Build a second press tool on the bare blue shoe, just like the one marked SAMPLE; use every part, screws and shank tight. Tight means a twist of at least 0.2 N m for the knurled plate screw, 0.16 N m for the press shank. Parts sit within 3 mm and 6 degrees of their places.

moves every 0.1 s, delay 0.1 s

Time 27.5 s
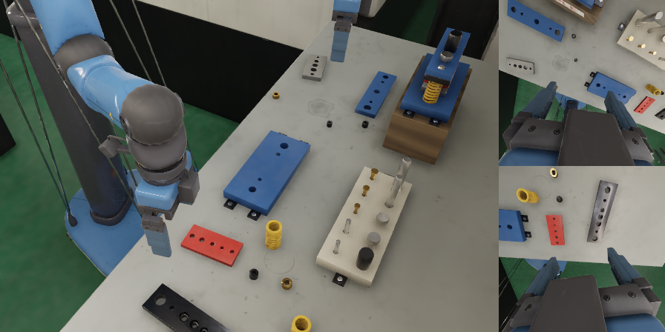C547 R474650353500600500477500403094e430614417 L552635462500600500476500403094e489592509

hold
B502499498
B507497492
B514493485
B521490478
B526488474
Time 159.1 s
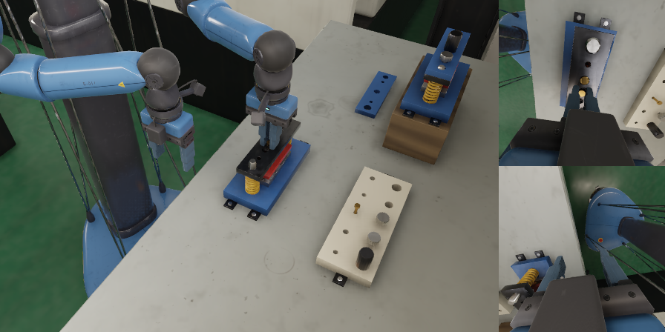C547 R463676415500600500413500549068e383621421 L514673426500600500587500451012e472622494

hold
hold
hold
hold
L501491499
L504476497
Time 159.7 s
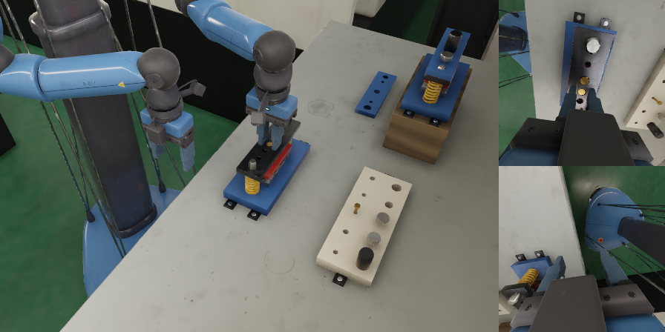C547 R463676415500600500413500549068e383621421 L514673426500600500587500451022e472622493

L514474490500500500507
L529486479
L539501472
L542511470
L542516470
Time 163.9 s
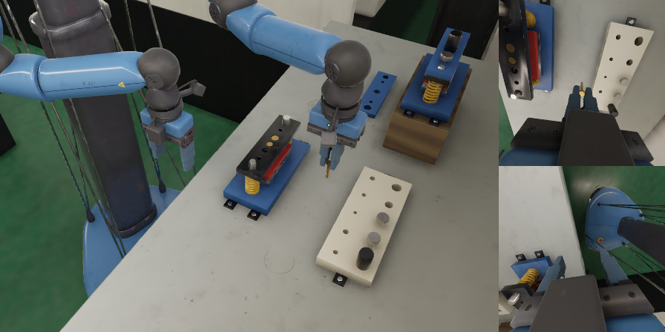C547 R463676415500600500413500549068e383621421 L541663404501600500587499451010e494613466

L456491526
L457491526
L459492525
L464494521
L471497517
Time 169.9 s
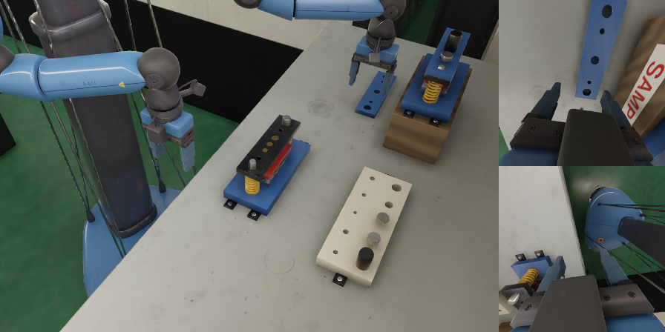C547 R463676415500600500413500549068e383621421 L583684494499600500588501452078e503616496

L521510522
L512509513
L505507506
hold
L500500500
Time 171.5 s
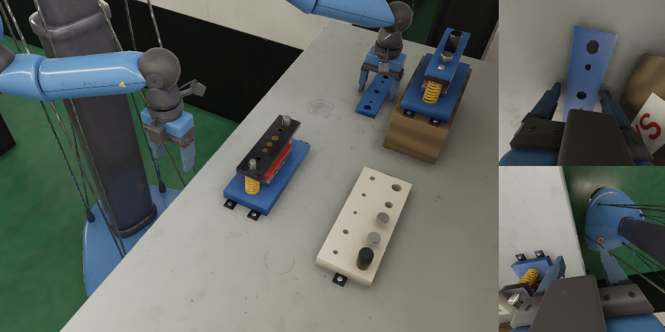C547 R463676415500600500413500549068e383621421 L592697502500600500588500453078e517609499

hold
hold
hold
hold
hold
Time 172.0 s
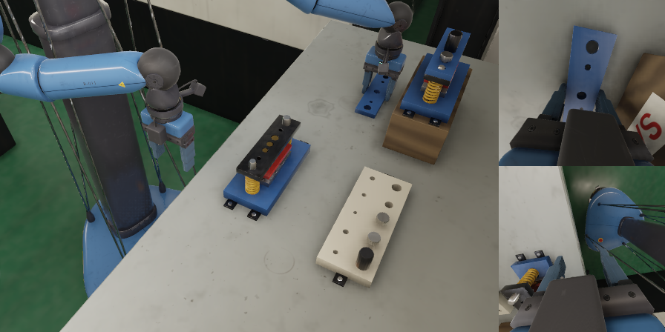C547 R463676415500600500413500549068e383621421 L592697502500600500588500452056e518609499

hold
hold
L499482499500501500500
L496464497500504500500
L486456488500516500500
L473457479501528500500
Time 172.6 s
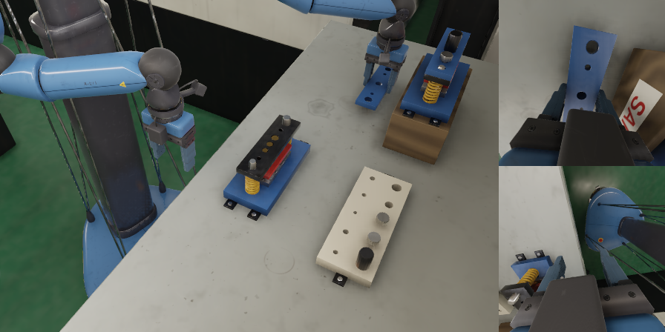C547 R463676415500600500413500549068e383621421 L591688501500600500585500447056e514611499

L467467473501535500500
L466480470500538501500
L466488468500540501500
L467490468500540500500
L468491467500539500500
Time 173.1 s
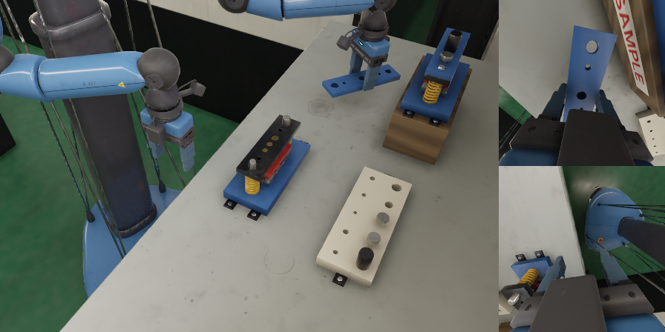C547 R463676415500600500413500549068e383621421 L573675485500600501532500405056e495619495

L468491467500539501500
L468490466500540501500
L469489465499539500500
L470490464499539500500
L471490463500540501500
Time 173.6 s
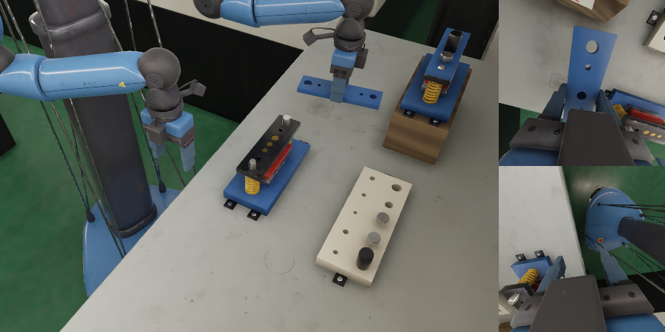C547 R463676415500600500413500549068e383621421 L556670467500600500459500409056e482621493

L473490463500540501500
L474490462499539500500
L474490462499539500500
L474490461500539500500
L475490460500539500500
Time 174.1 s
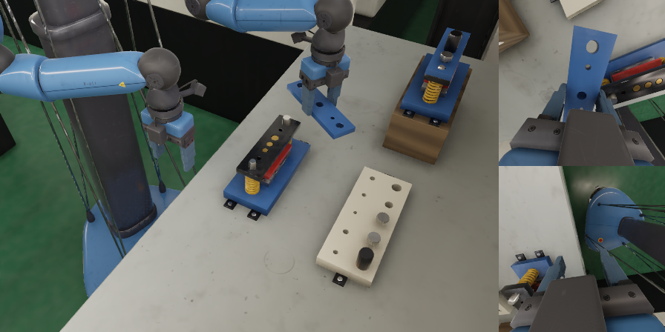C547 R463676415500600500413500549068e383621421 L541665447500600500408500461056e477622492

L477490460500539501500
L478490461499539501500
L480491462499537500500
L483495467499531500500
L487499473500524500500
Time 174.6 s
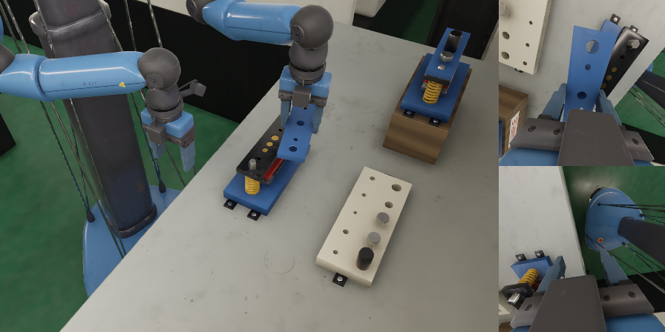C547 R463676415500600500413500549068e383621421 L529661426500600500405500532056e479621486

L492505484500515500500
L497507493499506500500
L499505500
L500501501500500500500
hold
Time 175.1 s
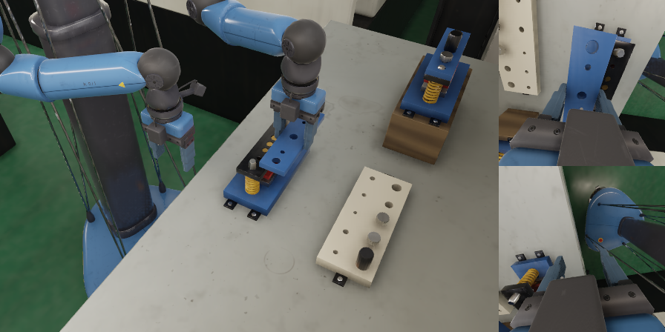C547 R463676415500600500413500549068e383621421 L527664420500600500413500549056e480620483

hold
hold
hold
hold
hold
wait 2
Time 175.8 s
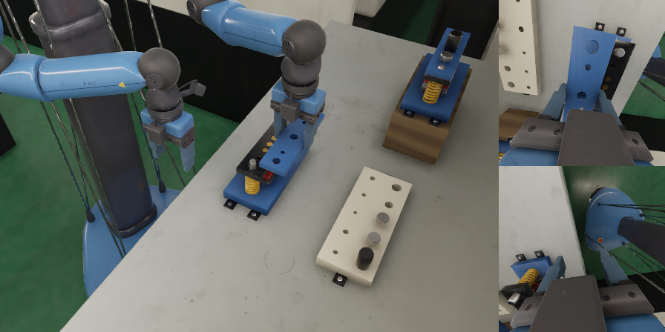C547 R463676415500600500413500549068e383621421 L527664420500600500413500549056e480620483

L491500505
L483501510
L477501513
L476501514
L481501511
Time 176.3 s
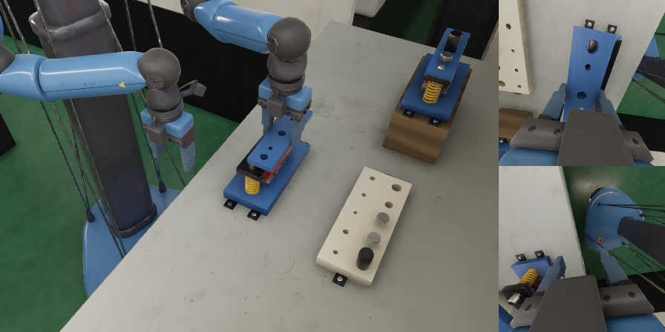C547 R463676415500600500413500549068e383621421 L519665424500600500413500549056e476621488

L489501507
L495503503
L498505500
L500505499
L500505500
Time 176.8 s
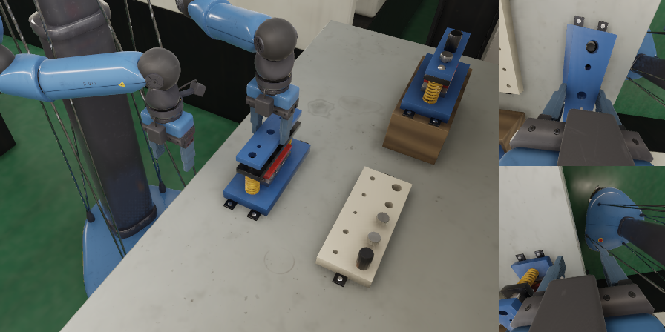C547 R463676415500600500413500549068e383621421 L515667427500600501413500549056e473622493

L500505500
L500506501
L500508501
L500508500
L499504500
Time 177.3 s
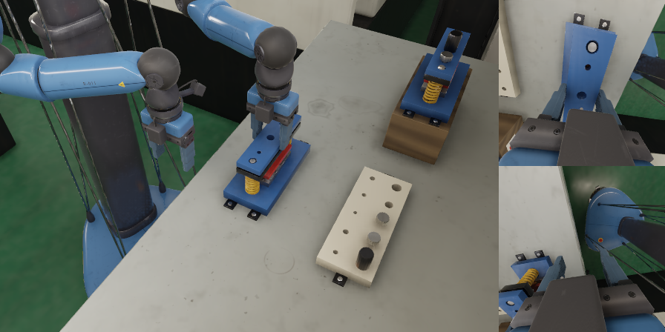C547 R463676415500600500413500549068e383621421 L515672427500600500413500549056e472622493

hold
L499500500
hold
L500501500500501500515
L500501500500501500512
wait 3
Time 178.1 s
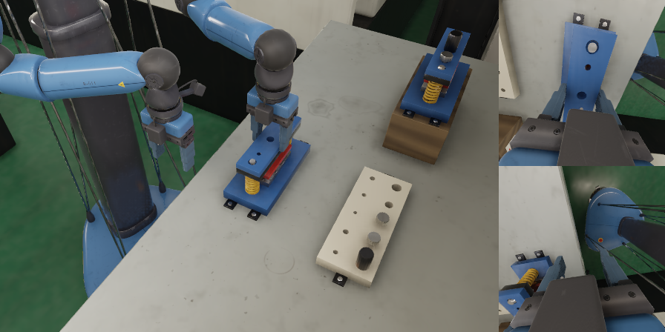C547 R463676415500600500413500549068e383621421 L515673427500600500413500549059e472622494

hold
R499500498500499500500 L500497500
R497500485500491500500 L500484500
R493499470500481500500 L500472499
R490499458500473500500 L500473494
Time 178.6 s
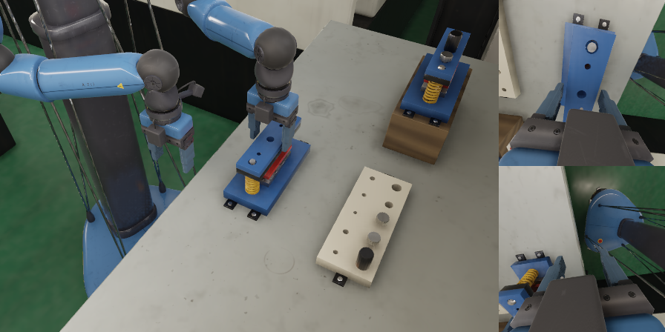C547 R462676413500600500410500544068e383621422 L515670427500600500413500549068e472622493

R489499450500468500500 L500483489
R488500445500465500500 L500496489
R488500445499465500500 L500505493
R488499445499465500500 L500505497
R488499445499465500500
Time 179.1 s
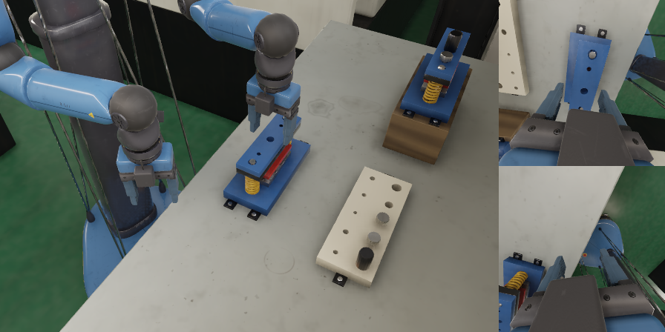C547 R456676386500600501401500486068e386622425 L515663422500600500413500549068e475622489

R487499445499465501500
R487499445499465501500
R488499445499465500500
R488499444499465500500
R488499444499465500500
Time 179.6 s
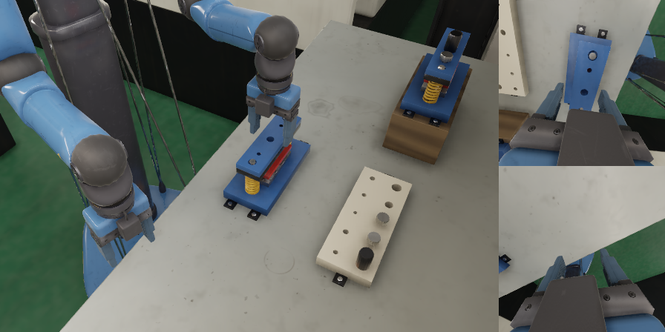C547 R449676356500600501431501428068e398622416 L515664422500600500413500549068e475622489

R488499445499465500500
R487499445499464500500
R487499445499465501500
R488499446499466501500
R489499449499467500500
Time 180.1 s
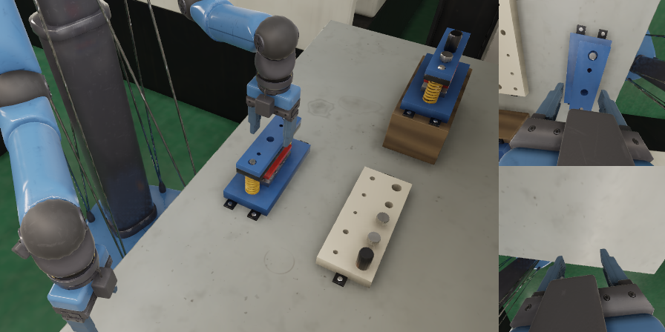C547 R442676326500600501490501401068e406618397 L515664422500600500413500549068e475622489

R491498456499472500500
R493498465499478500500
R495499476499485500500
R497499486499491500500
R499499494499496500500
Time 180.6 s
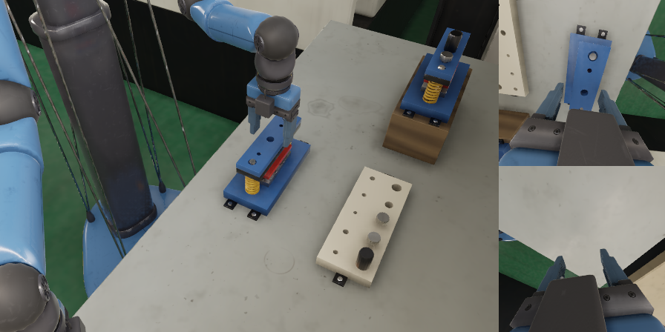C547 R438676305500600501536501407068e410611379 L515664422500600500413500549068e475622489

hold
R500499500
hold
hold
B500500505
